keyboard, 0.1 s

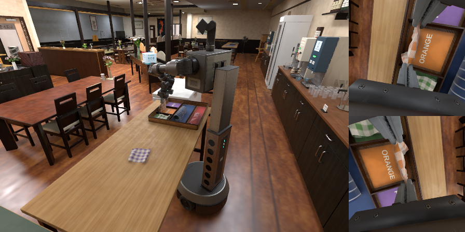R -93 705 1829, -27 96 -3, -91 -24 34, 3. L -132 705 1728, -18 96 20, 91 24 -33, 3. Base. Camera 841, 0 45 89, 100 0 0

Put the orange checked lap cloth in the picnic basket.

R> d6 f4 s3 L> d7 f4 s2 z3
